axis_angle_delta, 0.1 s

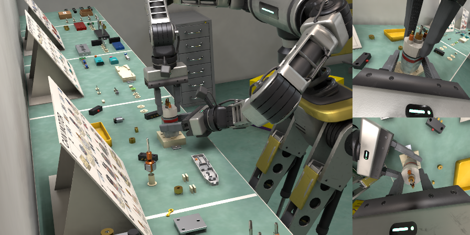R 410 -12 99, 0 0 -100, 100 -1 0, 39. L 410 -11 55, 72 -66 -21, -68 -73 0, 60. Base. Camera 761 1381 642, -24 -90 -37, -96 28 -8

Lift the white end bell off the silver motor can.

right position: 0.0 0.0 0.0; rotation: 0.38 -0.92 -0.03 0.1; gripper: 2.9
left position: 0.0 -0.2 0.0; gripper: 5.6
